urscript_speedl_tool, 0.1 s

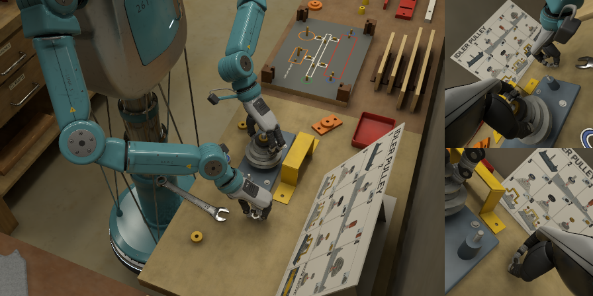R 43 1023 685, -1 100 0, 95 1 -31, 6, tips 15 31 124, 16 59 126, 7 44 64. L 67 957 871, 0 100 0, -73 0 69, 50, tips 15 -17 124, 24 -81 125, 6 -83 125. Base. Camera 1899, -3 74 67, 100 4 0

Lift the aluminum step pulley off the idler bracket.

speedl(in_tool([0.000, 0.000, 0.000, 0.00, 0.00, 0.00]), a=5) # right
rq_move(255) # right
set_thumb([-0.009, -0.090, 0.040]) # right
set_index([-0.011, 0.091, 0.043]) # right
set_middle([0.000, 0.000, 0.000]) # right
speedl(in_tool([0.002, 0.002, -0.043, 0.00, 0.00, 0.00]), a=5) # left
rq_move(161) # left
set_thumb([0.000, 0.000, 0.000]) # left
set_index([0.000, 0.000, 0.000]) # left
set_middle([0.000, 0.000, 0.000]) # left
set_base([0.000, 0.000, 0.00])
